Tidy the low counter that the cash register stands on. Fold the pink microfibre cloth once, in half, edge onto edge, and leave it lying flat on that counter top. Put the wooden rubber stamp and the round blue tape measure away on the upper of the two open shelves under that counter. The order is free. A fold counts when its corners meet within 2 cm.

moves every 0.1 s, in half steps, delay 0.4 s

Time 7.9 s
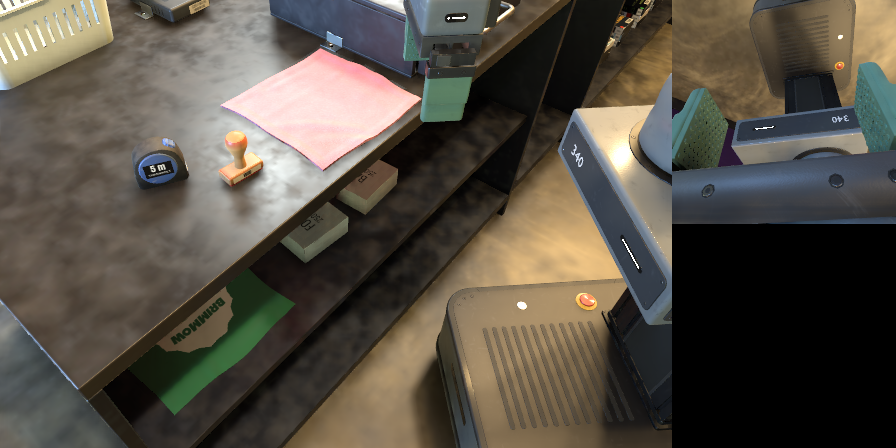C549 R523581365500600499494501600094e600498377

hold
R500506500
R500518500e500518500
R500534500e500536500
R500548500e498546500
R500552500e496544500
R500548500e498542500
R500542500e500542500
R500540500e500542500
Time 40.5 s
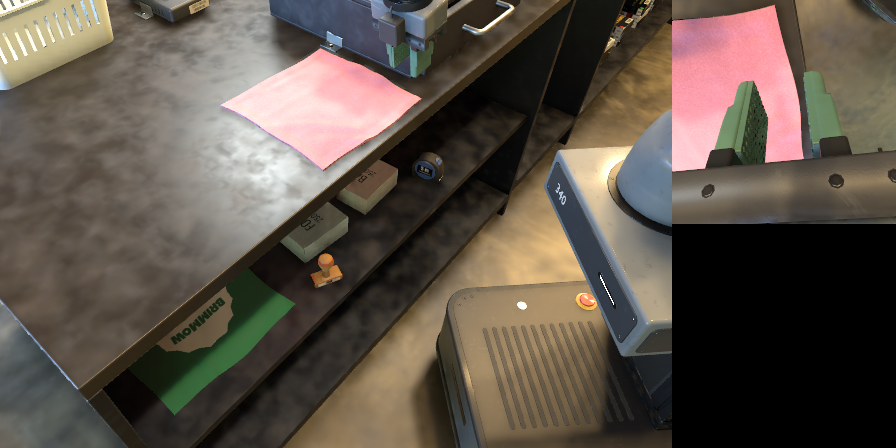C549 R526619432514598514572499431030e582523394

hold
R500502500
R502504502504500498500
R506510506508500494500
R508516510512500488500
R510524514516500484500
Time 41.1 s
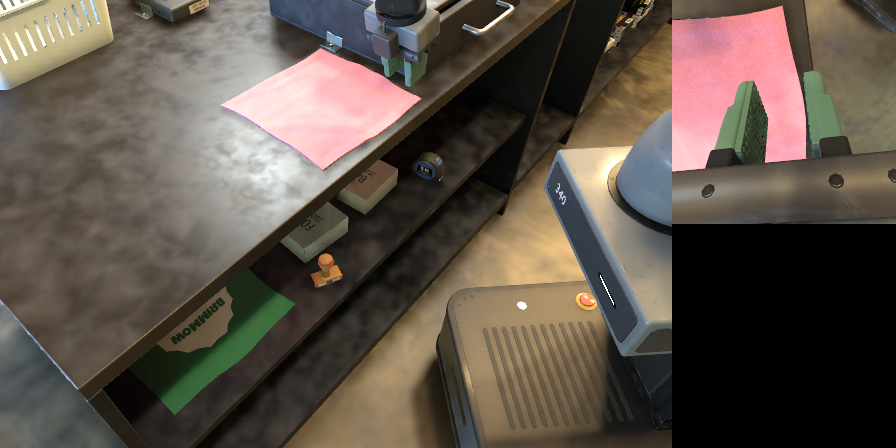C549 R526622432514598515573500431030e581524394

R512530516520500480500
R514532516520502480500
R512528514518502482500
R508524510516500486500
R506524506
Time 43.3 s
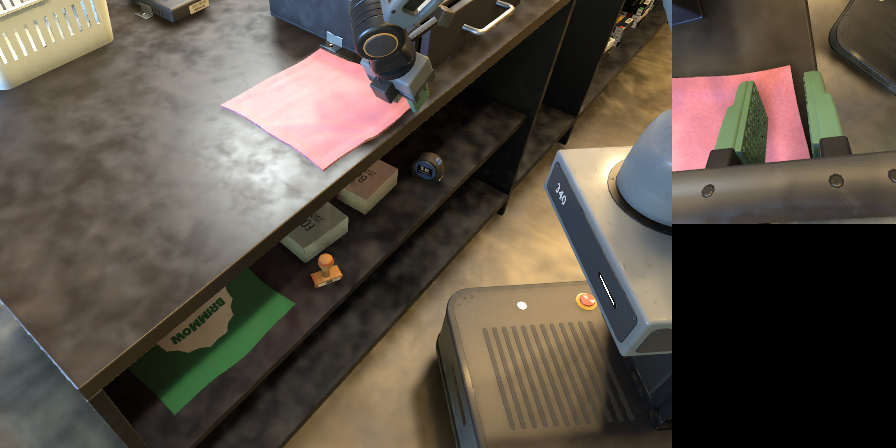C549 R531637438535586536572500431030e568533398

R502504500
R500504500498500500492
R500504502
R498504504500500500486
R496504506
R496504504500500500490
R496504504
R496504506498500498495
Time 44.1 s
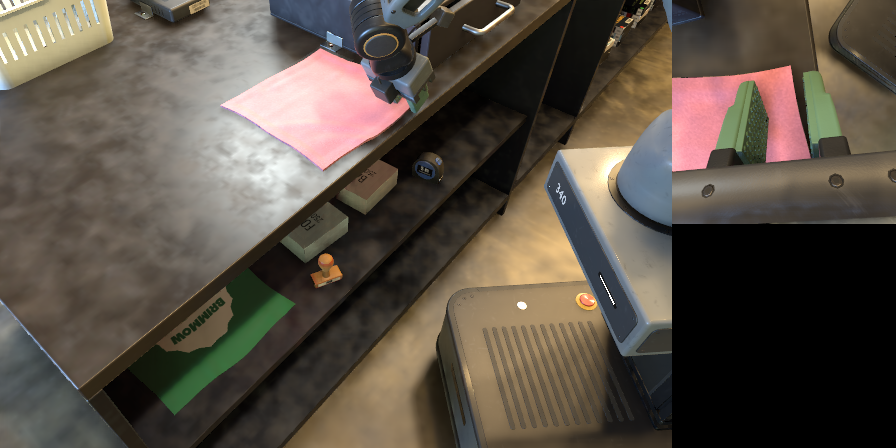C549 R530638438534587536572500431020e568533398

R494504506498500498495
R496504506500500500500
hold
hold
hold
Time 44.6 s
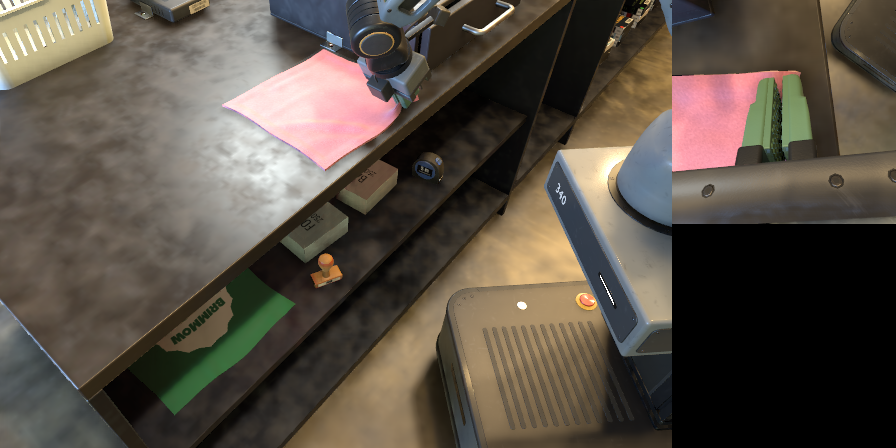C549 R529638439535587536572500431004e567534399

R498496500
R494486496
R488470486500504500500
R482456474500508500500
R472452460500512500500
R464458450498512500500
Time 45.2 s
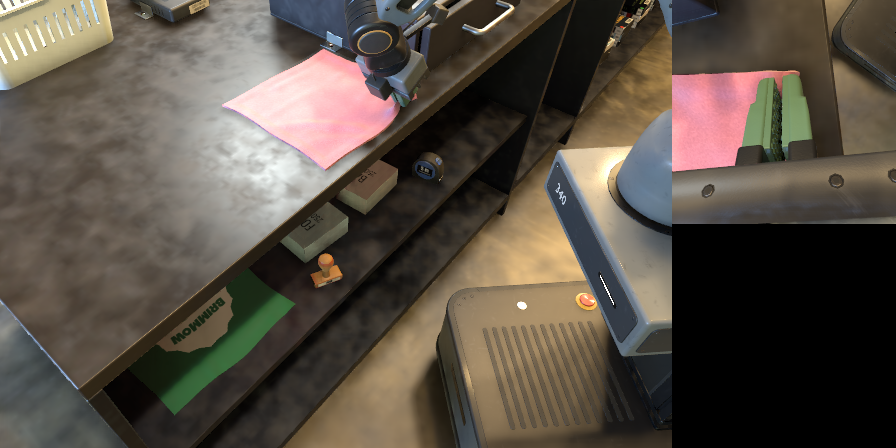C549 R528636439534587536572500431004e567533398

R456472442498512502500
R454486440500512502500
R454504438500512500500
R456520440498512500500
R460530448
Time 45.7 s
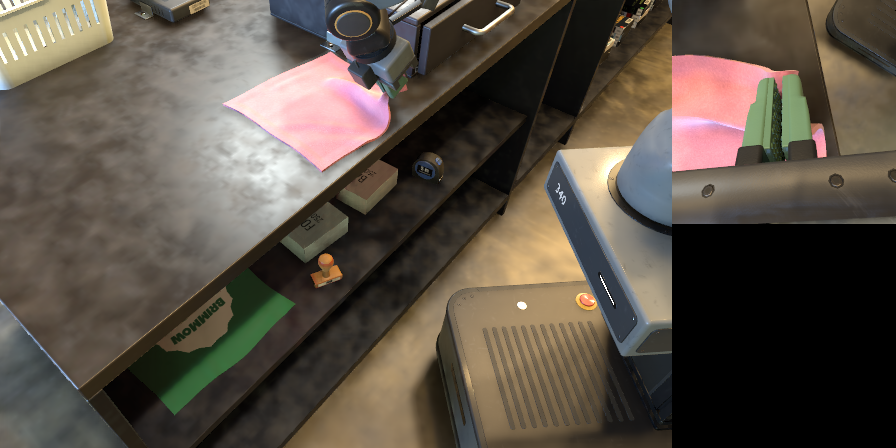C549 R520626428537587532565500424004e568532393

R468534458500504502500
R480530474
R488522486
hold
R498504498
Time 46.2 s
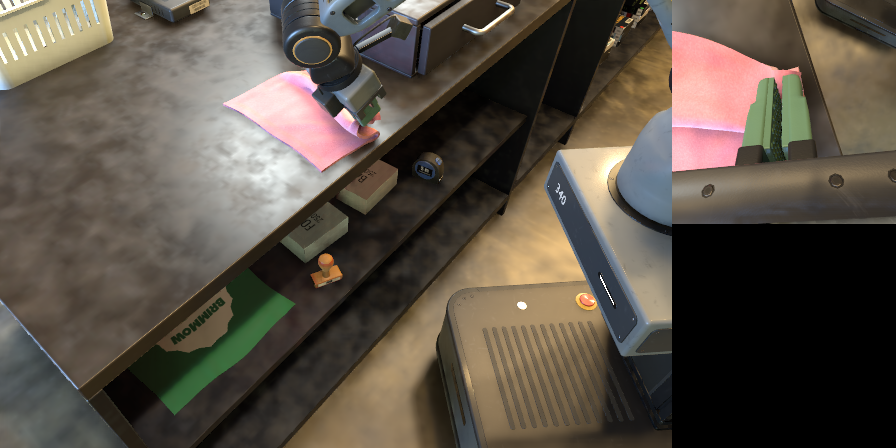C549 R510631414539587529559500419004e559538388

hold
hold
hold
R502500500500500500522
hold
hold
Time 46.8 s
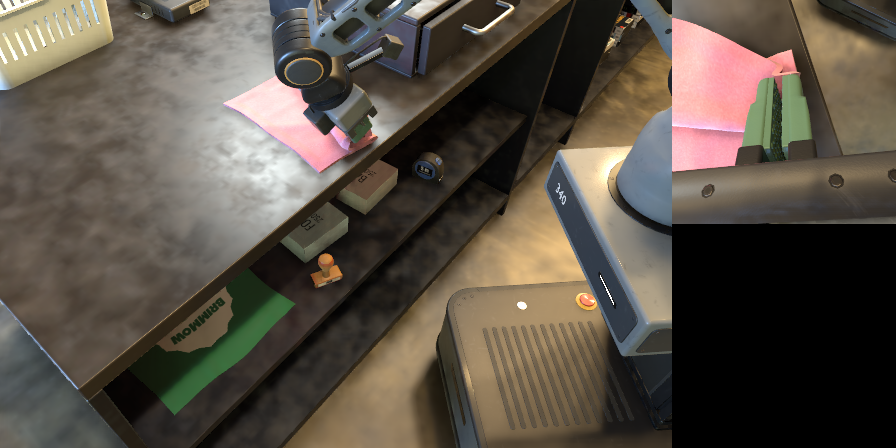C549 R508634412538588529559501419004e557540387

hold
hold
hold
R500498500
R498488500
R496476500
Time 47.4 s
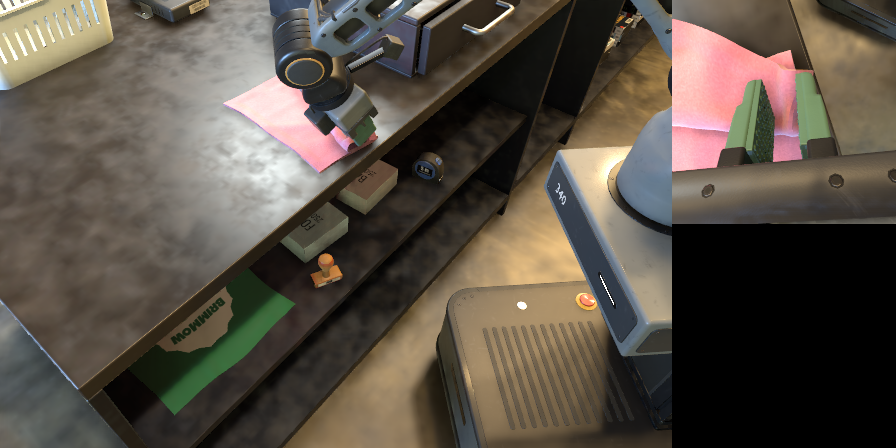C549 R508634412538588529559501419026e557540387

R490454504
R482440510498494500500
R470450528484468506500
R458470546470438514500
R450488560462422518500
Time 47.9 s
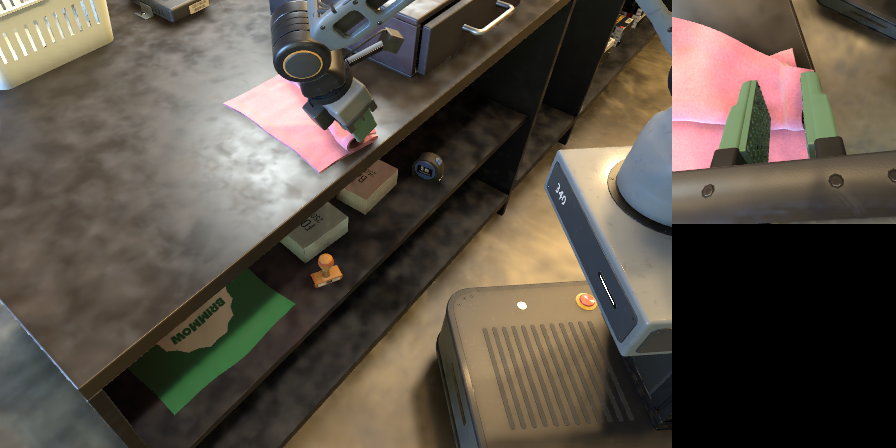C549 R507629412538588529559501419026e559538387

R446496564460420518500
R444500568460420518500
R446498568462418518500
R446496566462418518500
R448496564462420518503
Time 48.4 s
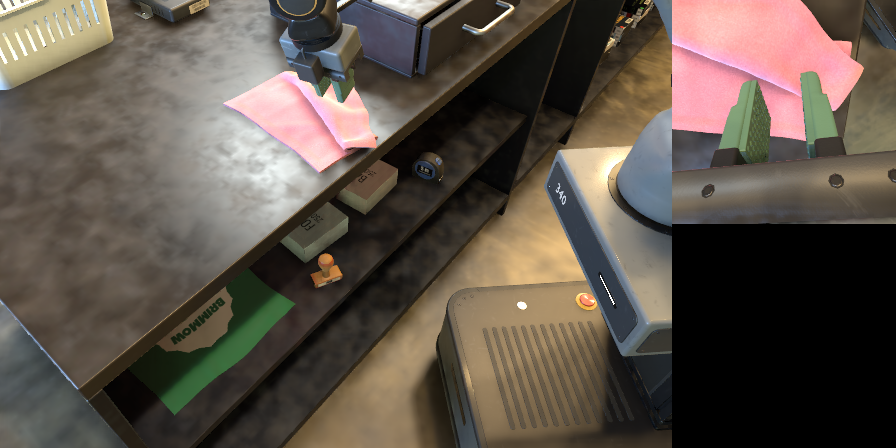C549 R496621424515597519592494460026e563536394

R454498560464428518500
R462498548470440516500
R474500534480458510500
R484500520488474506500
R494500508494486504500
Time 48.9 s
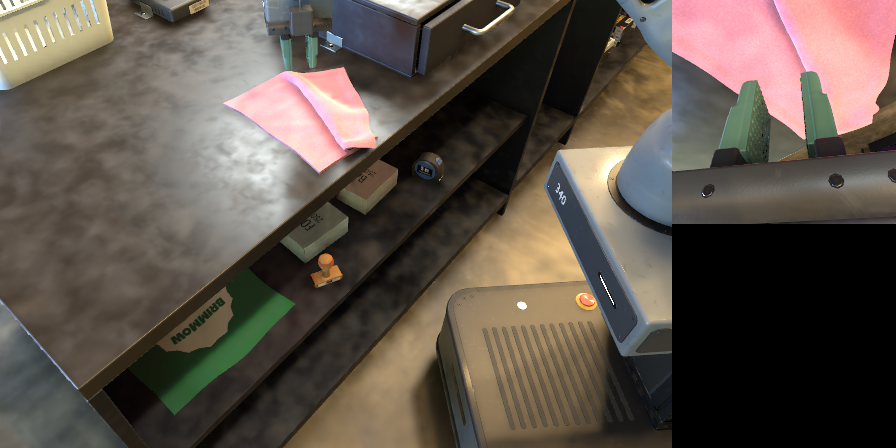C549 R482620441496599487595508530026e557548409

R498500502
hold
hold
R508504504502498498500
R518510512506494498500
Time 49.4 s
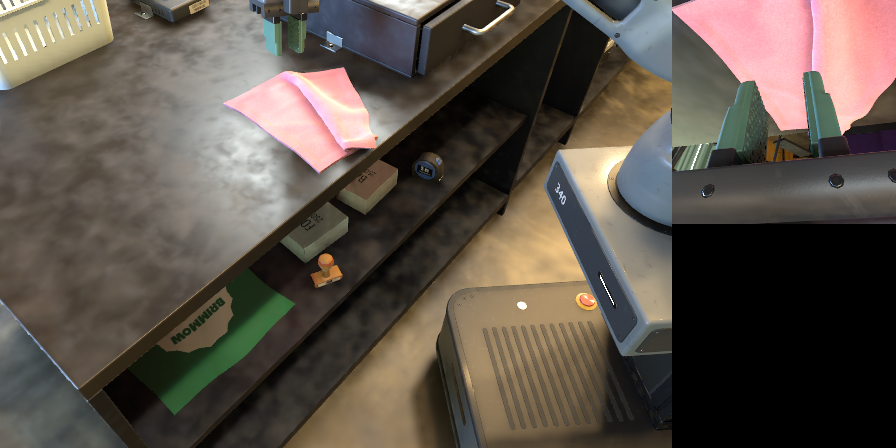C549 R479620446494597475585518550029e554559415

R536522524512488500500
R552530534516480500500
R564536542518476498500
R568542544520474498500
R566542542522476498500
R558538538520478498500
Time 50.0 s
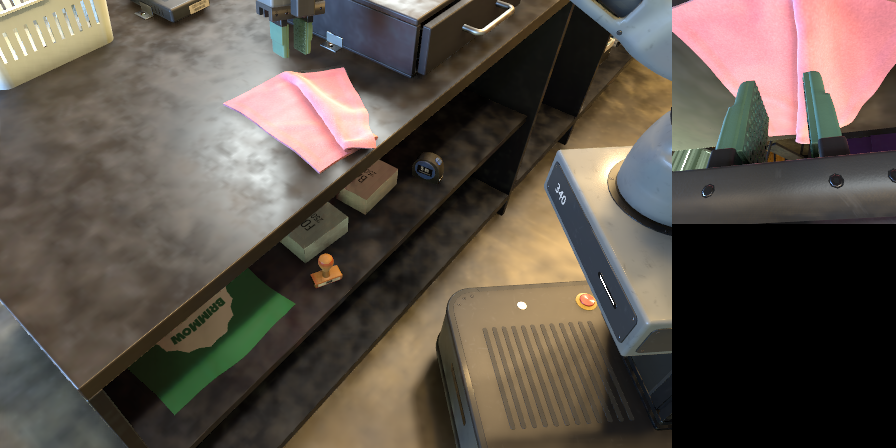C549 R484623449496598481582514556029e557554415

R540534526514484498500
R524532516508490498500
R512526506
R506522502
R502514502
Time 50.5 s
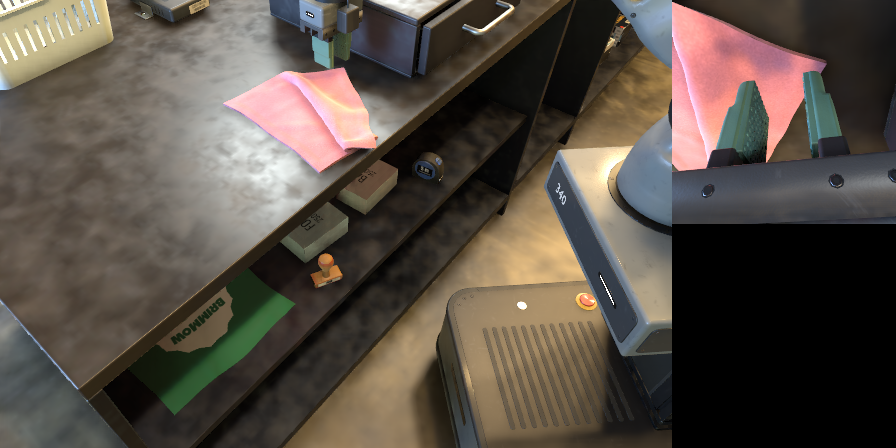C549 R500634460500600498568502573029e563547416

hold
hold
hold
hold
R500502500
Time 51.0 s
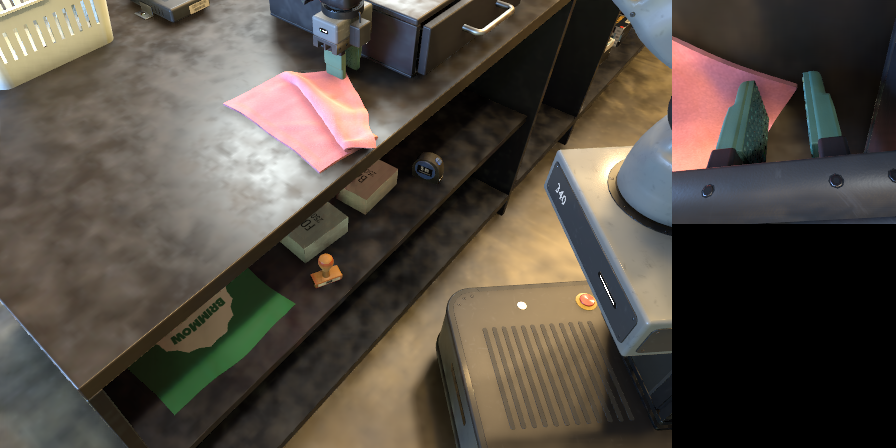C549 R502639462500600500566500575029e562549417

R500504500
R500506500
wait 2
R500504500500500500493
R498506498
R496504496500500500488
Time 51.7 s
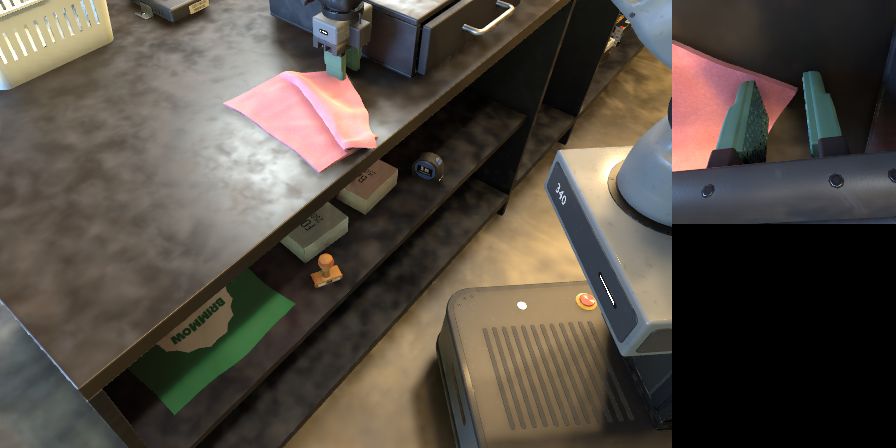C549 R502640462500600500566500575029e562549417

R494504494
R496504494500500500490
R496504496500500500493
R496506494500500498494
R494506494500500498495
R496506494
hold
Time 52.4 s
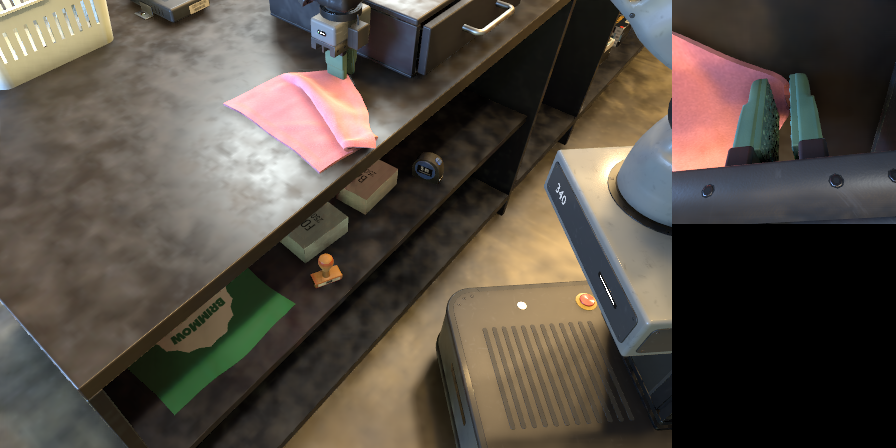C549 R501640461500600500566500575009e562549417

hold
hold
R496498496500500500490
R494490494
R486474494502498500500
R480458492506498502500
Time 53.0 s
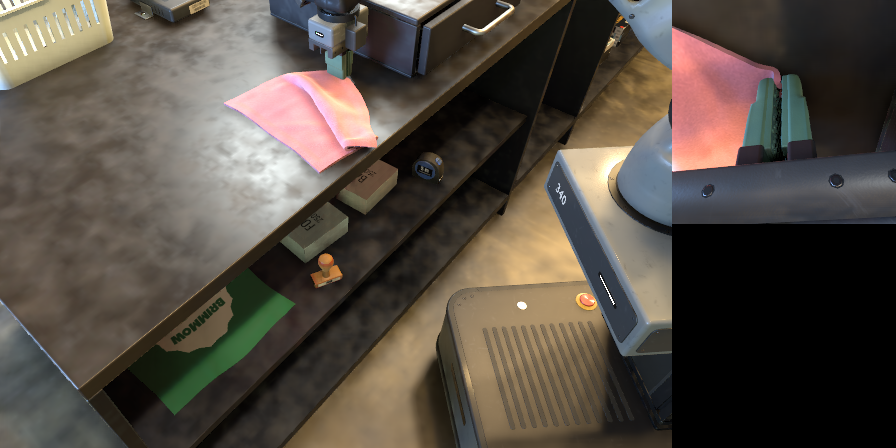C549 R501640460500600500566500575003e561549417

R470448488510500504500
R460446482512500504500
R452448480514500504500
R448456476514500504500
R442464474516500504500
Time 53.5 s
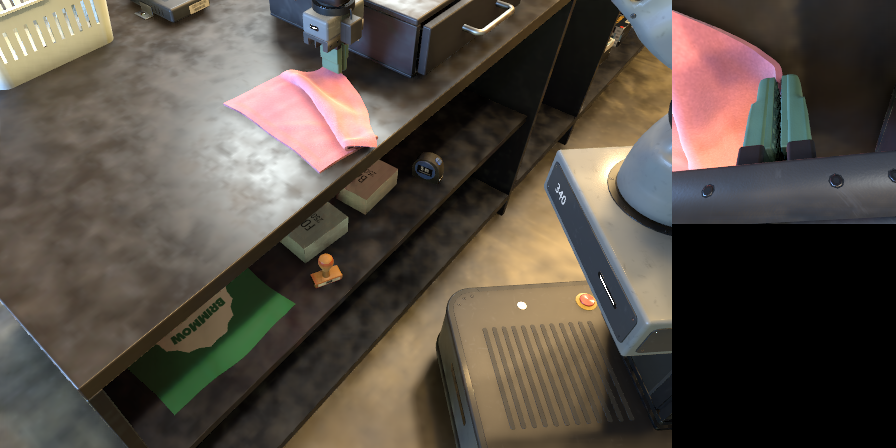C549 R497633458499600503565498576003e562546413

R438474474516500504500
R434484472514500504500
R434494470514500504500
R436504466514500504500
R436510466514500504500
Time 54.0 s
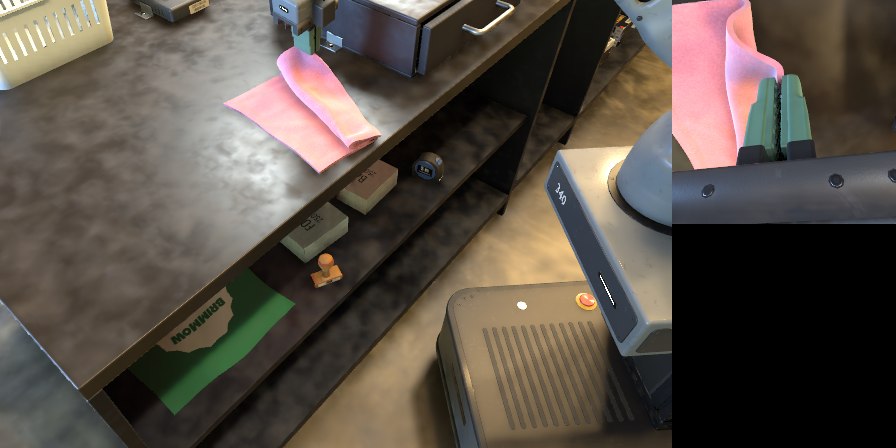C549 R484621452496599516566491575003e557547407

R438518468514500504500
R440526470512500504500
R444536470508498504500
R452544474506498502500
R464550480
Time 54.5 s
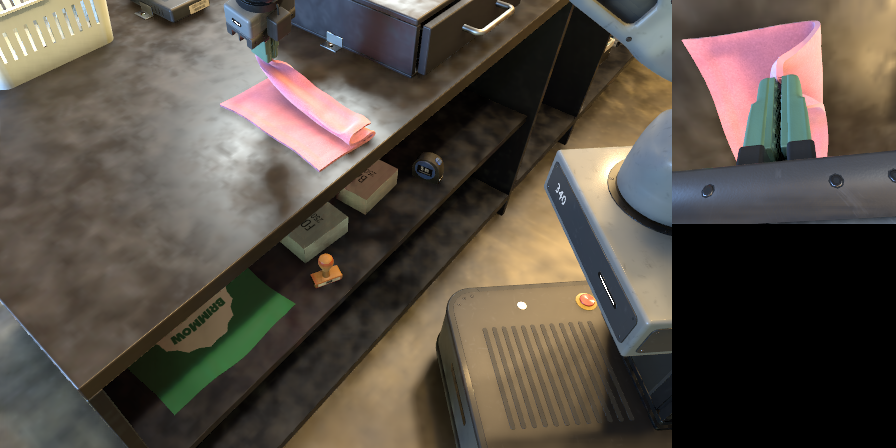C549 R467621444493596528566484573003e548557402

R474548488
R488536494
R496522498
R498508498
hold
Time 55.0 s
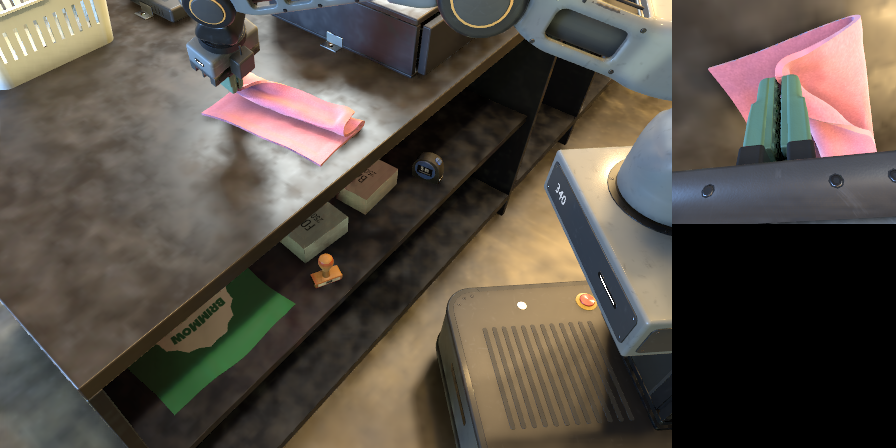C549 R455632437491594534566480572003e540575399

R500502500
hold
hold
hold
R500498500500502500523
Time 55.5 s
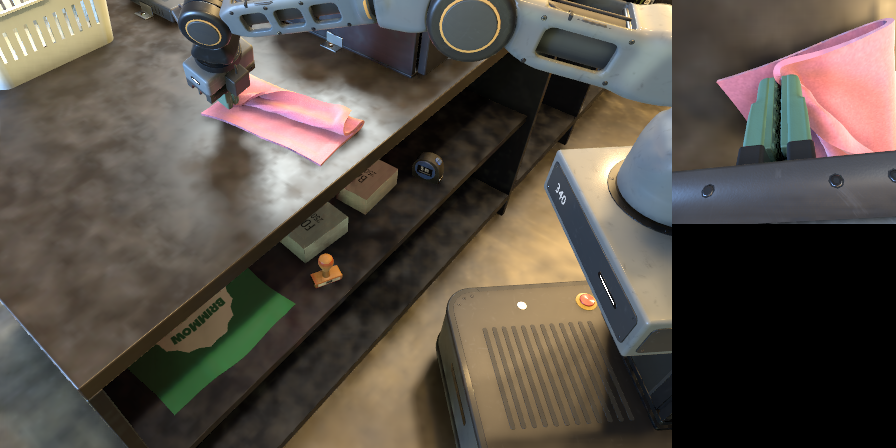C549 R453636436491594533566481572003e539577399

hold
R500500500500500500500
hold
hold
hold
hold
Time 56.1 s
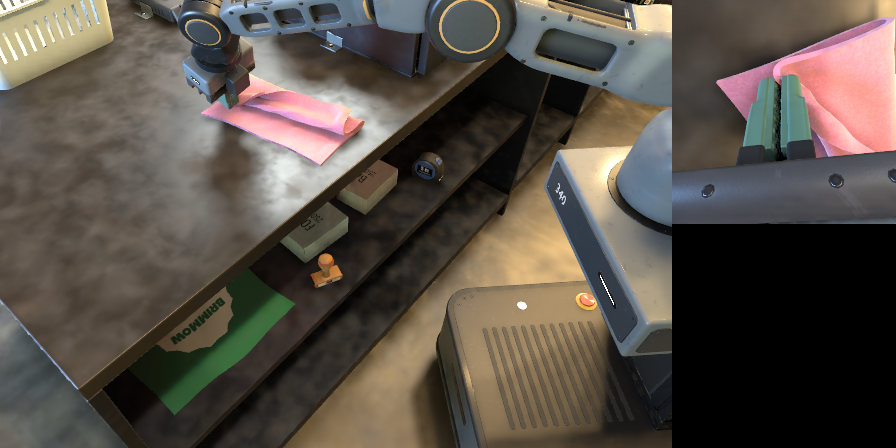C549 R454636436491594533567481572007e539577399

hold
R500496500
R500486498
R504468496
R508448492
R518442488500484496508
R530450480500458490500
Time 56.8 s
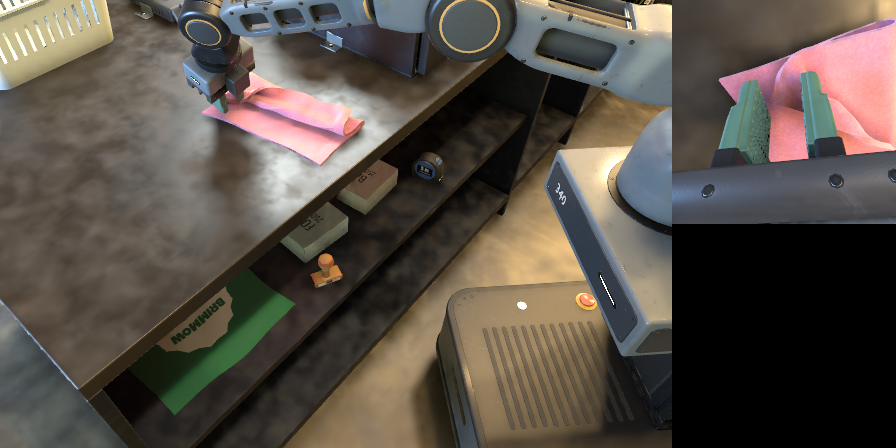C549 R454636436491594533567481572026e540577399

R544464474502434486518
R554474470502422482500
R558484468502418480522
R560488468502416480500
R562488468502416480513
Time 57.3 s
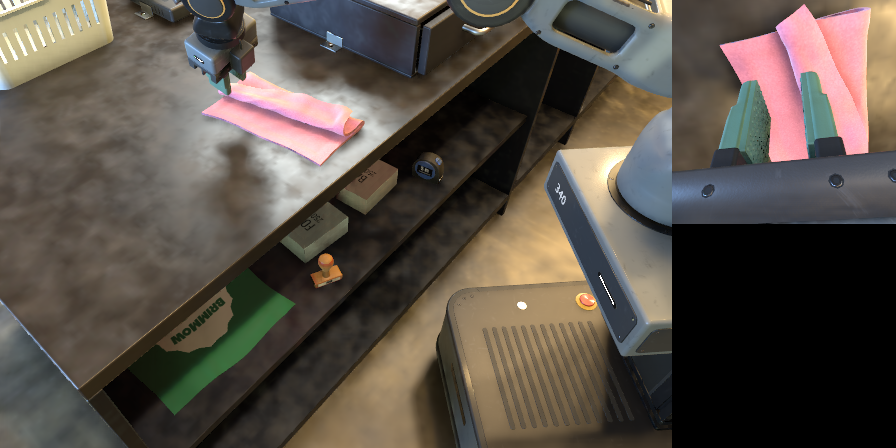C549 R458624433488594532550478584026e546557396

R562488468500416480500
R558490470500422482506
R550492474502434484500
R538494480502450488500
R524496486500466492500
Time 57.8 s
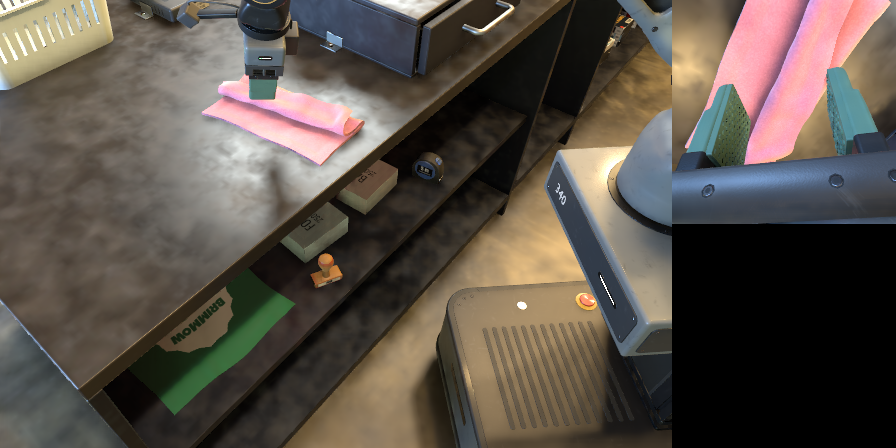C549 R474619425483596523475473593062e560538393

R512498494500482494500
R504498498500492498500
R500500500500498500503
hold
hold
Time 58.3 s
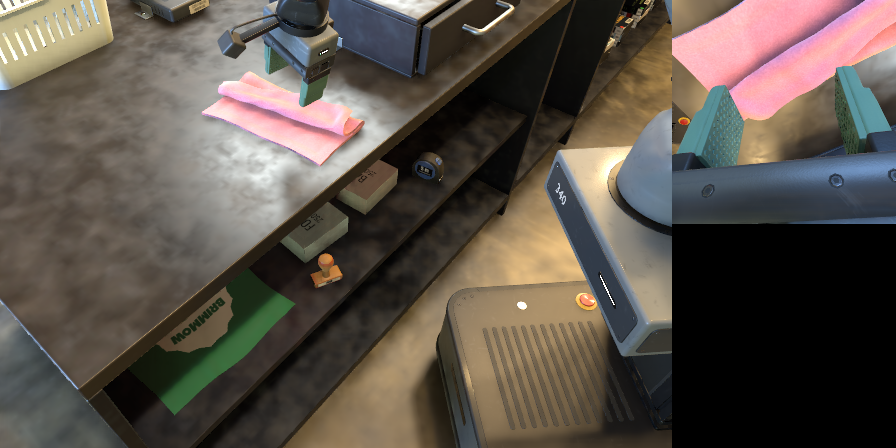C549 R484618419483597516432477570068e566532392

hold
hold
hold
hold
R502506508498498498500
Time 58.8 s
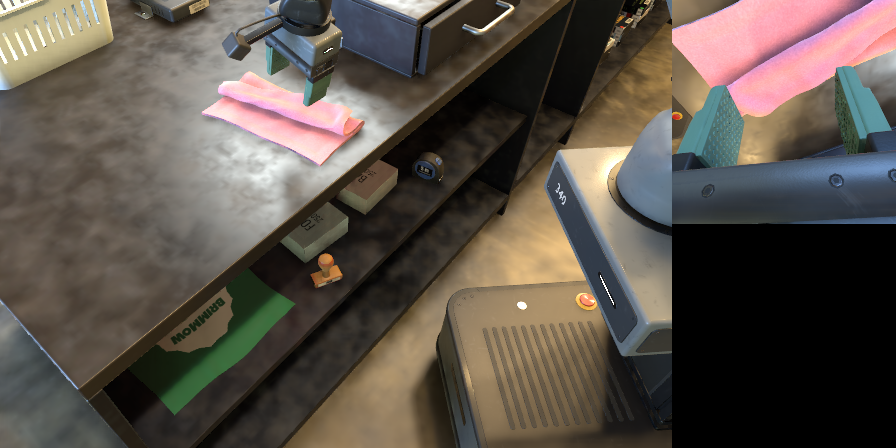C549 R484617419484597516431477569071e567532392

R502512518494496494510
R504524538492490490500
R508534554488484486520
R510544568486482482500
R510548572484480480523
R506552554488484484500
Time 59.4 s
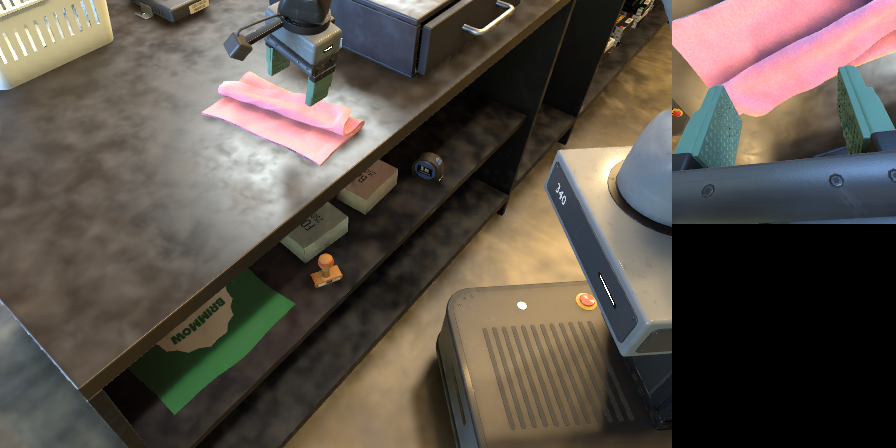C549 R485620423487598512428482567071e565534394

R500550528492490492500
R492542496
R484530478
R476516466
R474504464
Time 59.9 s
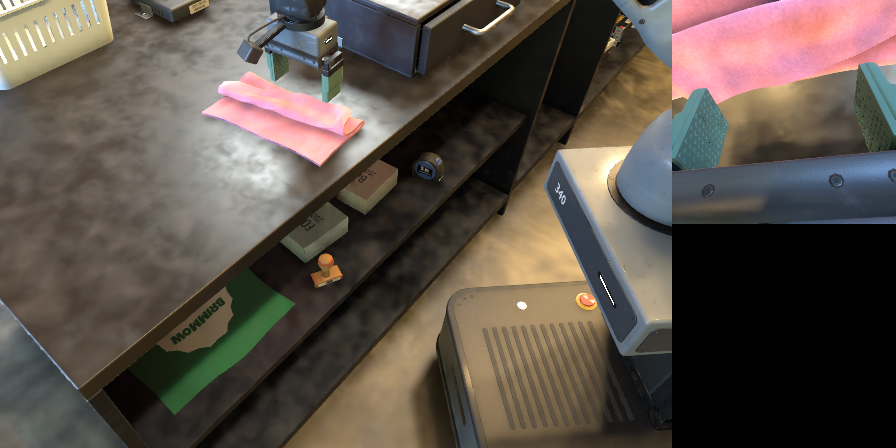C549 R486633438500600500417500556094e557547406

R474500462
R474500462
R474500462
R474500462
R474500462
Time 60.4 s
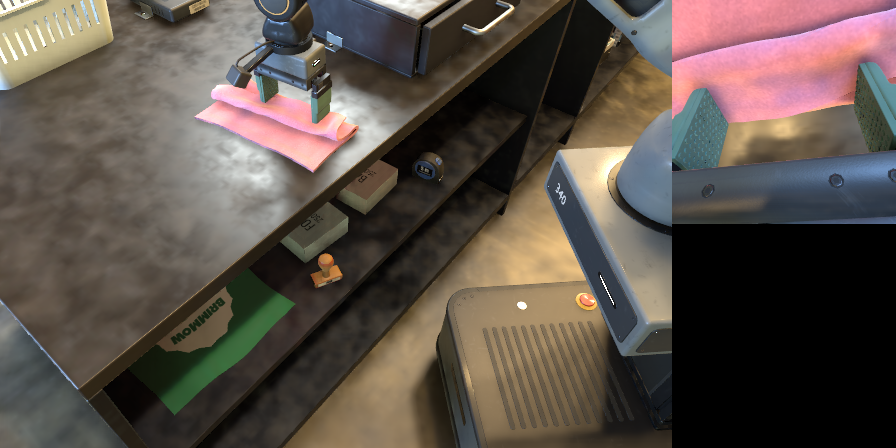C549 R481637430500600500417500556094e553550403

R472500462
R474496462
R476488464
R478466468500500500500
R482446474
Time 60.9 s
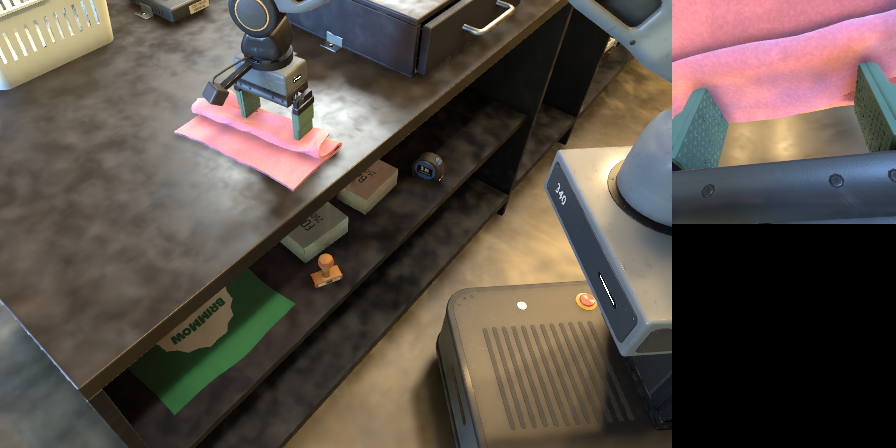C549 R474637420500600500417500556094e549553398

R492430492506494498500
R506432514512488494500
R516446530516484492500
R522466536516484492500
R518480532514486494500
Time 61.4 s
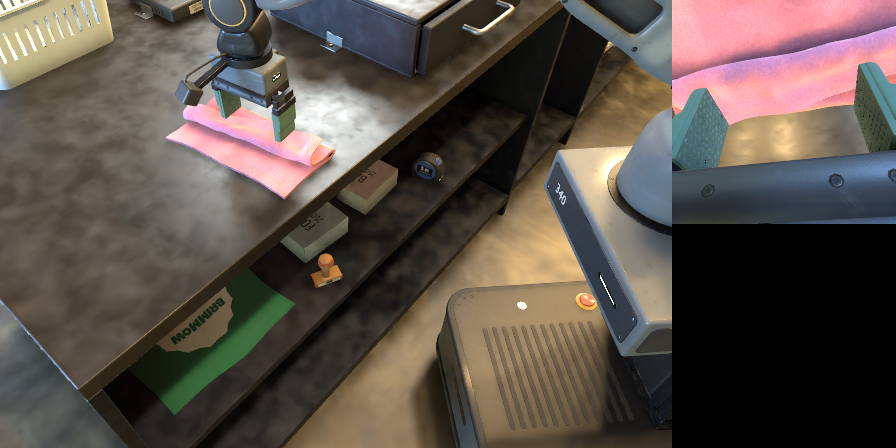C549 R469625413501600503416500554094e548553394

R514488520508492496500
R506494510504496498500
hold
hold
hold
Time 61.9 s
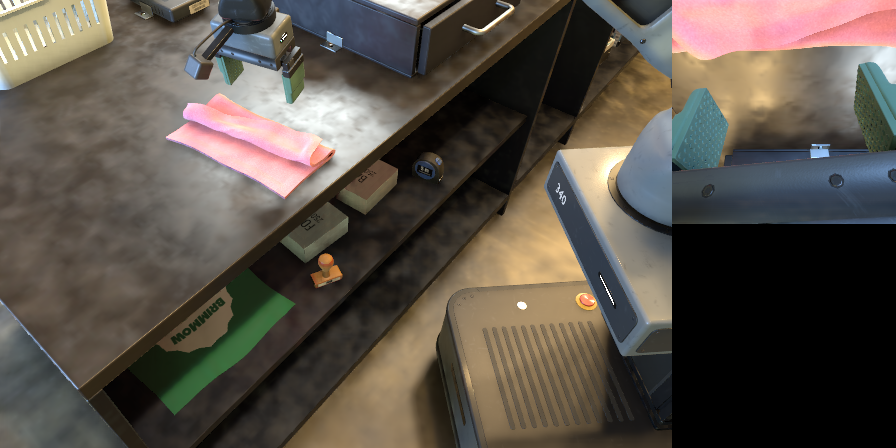C549 R473617420505599514410499544094e551548394

R504504494496500502496
R510508488490500504482
R518514476480500510500
R524520466472500514467
R532526454464500518500
R536530448458500522466
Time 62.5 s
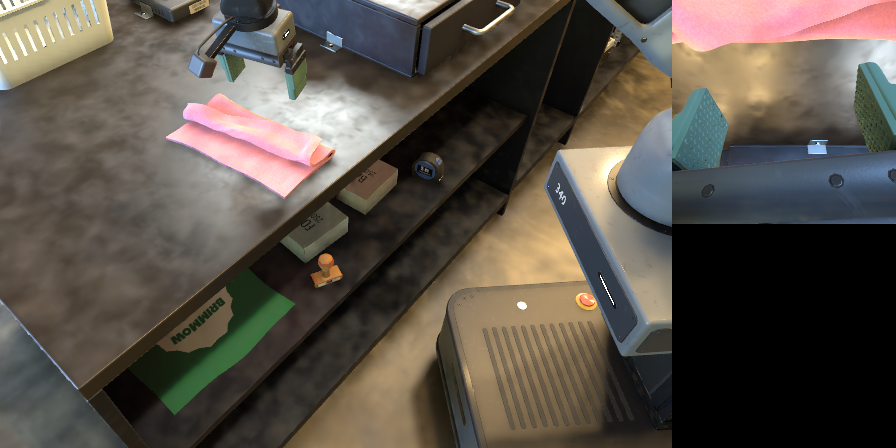C549 R474618419505599512410499544093e552547394

R538530448456500524500
R536528452458500522475
R526524464464502518500
R516522476474502512500
R510526486486500506500
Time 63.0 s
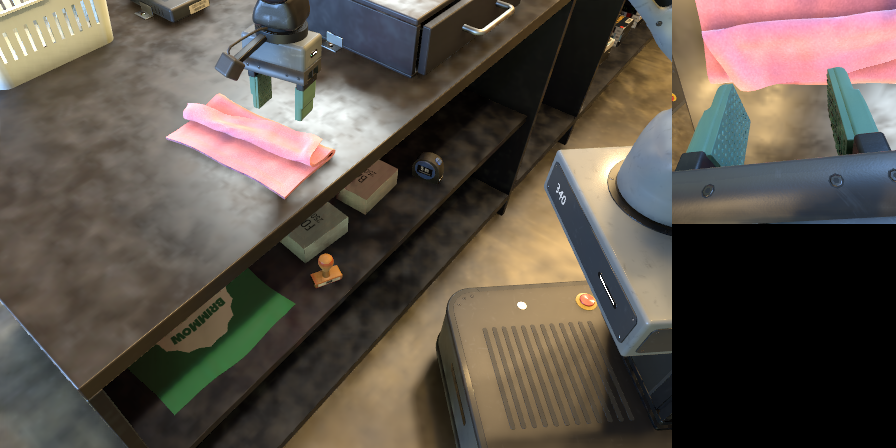C549 R482624409489598483410498544049e561538396

R510528490
R506526494
R502522496
R500514498
hold
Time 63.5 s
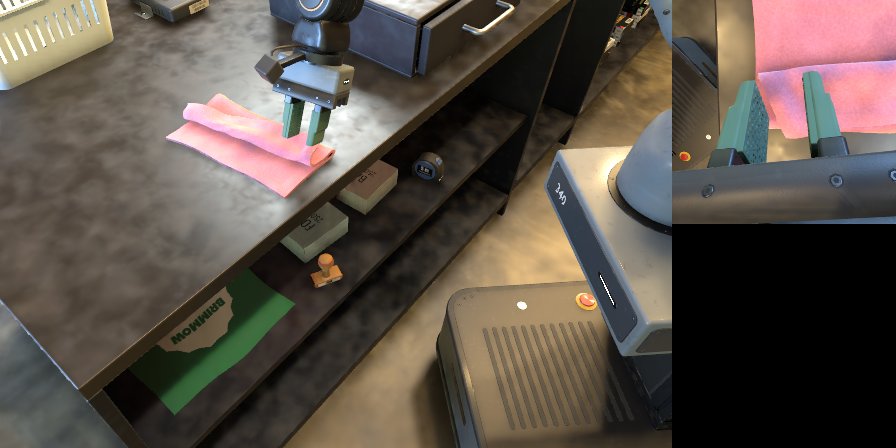C549 R487631402478589461411498545028e563537398

hold
R500502500500500502500
R500506500498500502494
R498504502
R496502504500500500490
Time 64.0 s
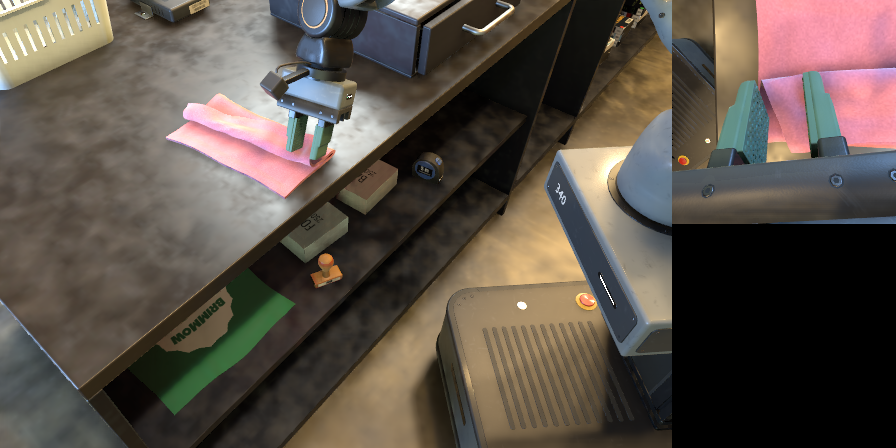C549 R487635401478589461411498545028e562538398

R494500504500500500490
R494500504500500500490
R494500502500500500491
R494500502500500500492
R494500502500500500495
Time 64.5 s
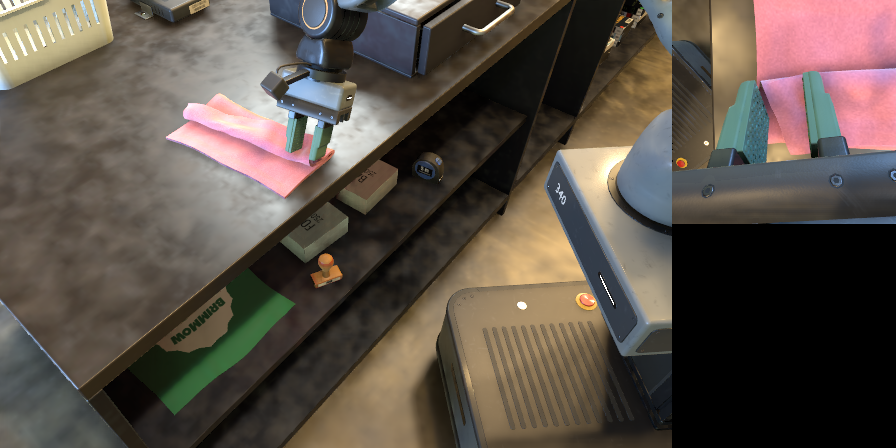C549 R487635401477589460411497545022e561539398

R494500504500500500495
hold
hold
hold
R498492498500500500490
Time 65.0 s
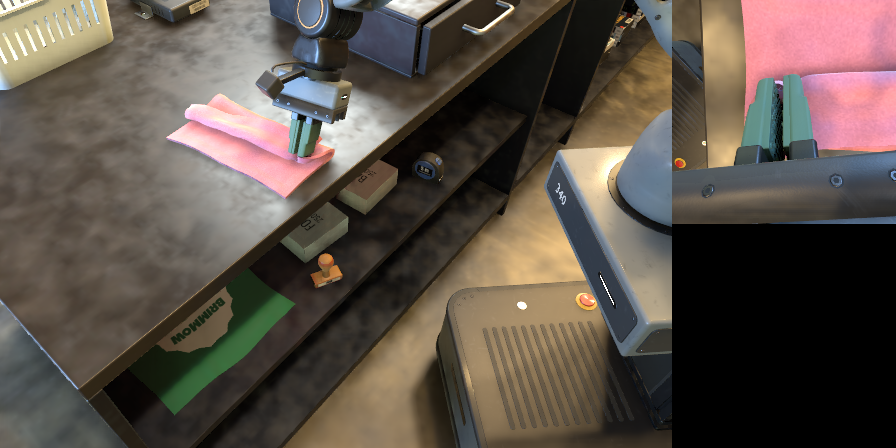C549 R485635402477589460411497545004e560540399

R498484498502500500500
R498478496508502496500
R498476494516502490500
R496474492526504484500
R494474490534506478500
